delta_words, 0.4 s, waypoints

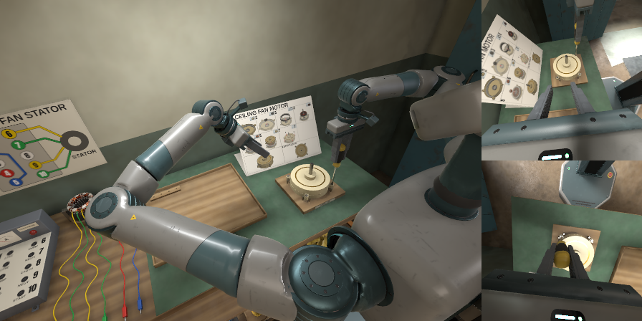R 327 580 688, 0 100 -1, -91 0 -42, 29. L 33 498 659, 59 76 28, 43 0 -90, 46. Base. Camera 775, -5 63 77, 100 8 0

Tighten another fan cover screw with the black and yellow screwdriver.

R right 1 down 4 cw 9 close 29 L away 1 tipleft 1 B500499500
